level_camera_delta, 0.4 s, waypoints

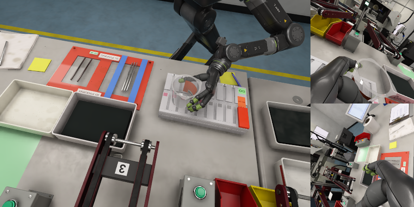R -38 150 710, 25 19 -95, -90 40 -15, 96, tips 15 -12 123, 21 106 124, 4 106 125, -13 107 122, -28 104 102. L 141 540 405, -89 41 -18, -20 0 98, 96, tips 15 12 123, 21 -103 125, 4 -106 126, -12 -107 122, -27 -102 103. Camera 641, 5 83 55, 100 -5 0

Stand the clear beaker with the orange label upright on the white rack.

R500500500500500500500t500500500r500500500 L548489511499497506500t500500500i500498499m500500500r500500500l499497498
